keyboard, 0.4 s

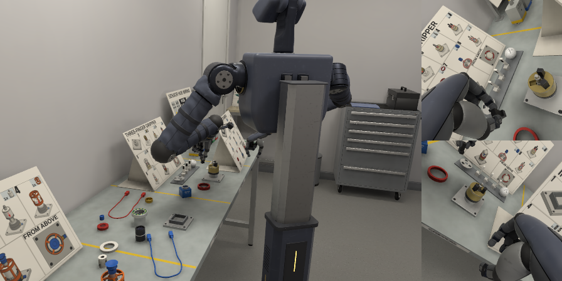R 230 506 1602, 0 100 1, -95 0 31, 16, tips 15 25 124, 15 69 126, 7 43 74, -10 40 66, -21 39 60. L -28 491 1492, -3 100 2, 57 4 -82, 1, tips 15 -35 124, 16 -57 125, 6 -45 63, -10 -43 56, -22 -41 51. Base. Camera 632, 1 26 96, 100 -2 0

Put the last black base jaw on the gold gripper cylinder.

L> d31 f3 w67 e13 x1
